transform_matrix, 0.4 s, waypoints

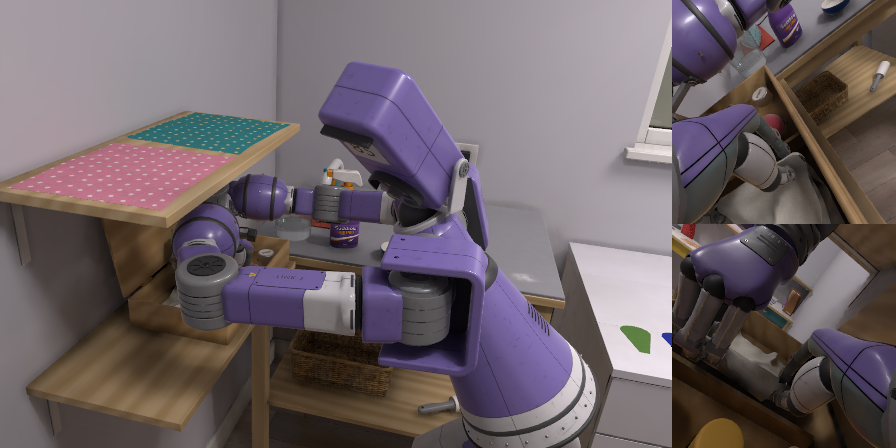R 612 -115 45, -1 38 -93, -1 93 38, 1, tips 14 39 123, 21 55 125, 5 56 125, -12 56 121. L 496 -116 45, 0 11 -99, -1 99 11, 3, tips 15 -39 124, 21 -57 126, 5 -57 125, -13 -56 122. Base. Camera 44 897 676, 21 -89 -40, -97 -25 6
right matrix: -1.000 -0.007 -0.006 0.612 -0.009 0.925 0.379 -0.115 0.002 0.379 -0.925 0.045; gripper: 0.001; thumb: 0.014 0.039 0.123; index: 0.021 0.055 0.125; middle: 0.005 0.056 0.125; ring: -0.012 0.056 0.121
left matrix: -1.000 -0.011 0.002 0.496 -0.011 0.994 0.105 -0.116 -0.003 0.105 -0.994 0.045; gripper: 0.003; thumb: 0.015 -0.039 0.124; index: 0.021 -0.057 0.126; middle: 0.005 -0.057 0.125; ring: -0.013 -0.056 0.122
base: 0.000 0.000 0.000

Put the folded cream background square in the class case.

right matrix: -1.000 -0.008 -0.006 0.613 -0.009 0.925 0.379 -0.115 0.002 0.379 -0.925 0.046; gripper: 0.012; thumb: 0.015 0.033 0.124; index: 0.021 0.060 0.125; middle: 0.004 0.060 0.125; ring: -0.012 0.060 0.121
left gripper: 0.013; thumb: 0.015 -0.032 0.124; index: 0.021 -0.060 0.125; middle: 0.004 -0.063 0.126; ring: -0.013 -0.061 0.122
